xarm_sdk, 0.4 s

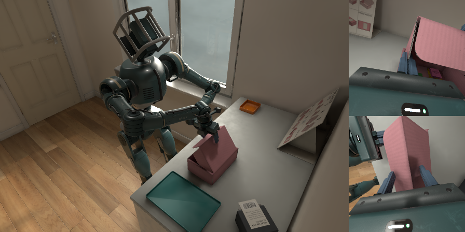R 482 0 181, 8 29 -95, 100 0 8, 65. L 483 110 114, 99 0 -14, 1 -100 3, 2. Base. Camera 905 -724 920, -55 60 -59, 76 65 -4
right.set_servo_cartesian([482.0, 0.1, 180.7, 175.2, -16.8, 91.6])
right.set_gripper_position(505)
left.set_servo_cartesian([483.1, 109.5, 114.0, 169.1, -81.5, 11.1])
left.set_gripper_position(15)
base.move(0.0, 0.0, 0.0)

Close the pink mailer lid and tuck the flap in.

right.set_servo_cartesian([487.4, -0.5, 175.0, 173.4, -17.0, 92.3])
right.set_gripper_position(537)
left.set_servo_cartesian([484.0, 110.5, 112.8, 170.0, -80.8, 10.6])
left.set_gripper_position(2)
base.move(0.0, 0.2, 0.0)
